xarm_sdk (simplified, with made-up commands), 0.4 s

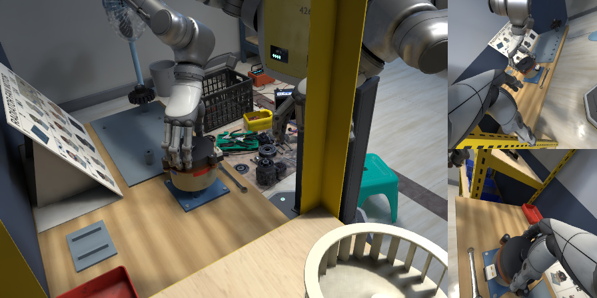R 525 35 111, 0 -2 -100, 87 49 -1, 97, tips 9 -7 134, 25 104 135, 6 108 135, -11 106 132. L 411 268 187, -1 0 -100, -61 79 0, 104, tips 9 10 133, 26 -112 134, 7 -112 135, -11 -43 71. Base. Camera 901 583 553, -53 -63 -56, -72 69 -8
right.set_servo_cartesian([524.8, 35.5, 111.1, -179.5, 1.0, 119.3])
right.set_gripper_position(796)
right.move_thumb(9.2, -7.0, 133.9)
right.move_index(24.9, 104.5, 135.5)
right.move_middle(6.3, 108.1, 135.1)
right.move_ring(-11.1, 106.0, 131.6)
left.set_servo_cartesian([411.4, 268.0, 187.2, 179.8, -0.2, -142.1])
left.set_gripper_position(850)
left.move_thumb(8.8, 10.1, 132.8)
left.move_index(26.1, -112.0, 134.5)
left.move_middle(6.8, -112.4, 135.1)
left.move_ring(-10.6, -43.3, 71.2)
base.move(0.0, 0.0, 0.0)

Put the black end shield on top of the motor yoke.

right.set_servo_cartesian([524.6, 35.0, 108.4, -179.5, 1.0, 119.3])
right.set_gripper_position(674)
right.move_thumb(9.2, 23.2, 137.0)
right.move_index(23.1, 88.6, 136.7)
right.move_middle(7.2, 97.1, 135.3)
right.move_ring(-10.2, 102.9, 131.7)
left.set_servo_cartesian([411.2, 268.0, 187.3, 179.8, -0.2, -142.1])
left.set_gripper_position(845)
left.move_thumb(8.4, 10.3, 133.4)
left.move_index(26.1, -112.1, 134.5)
left.move_middle(7.2, -113.2, 135.5)
left.move_ring(-10.6, -43.3, 71.3)
base.move(0.0, 0.2, 0.0)
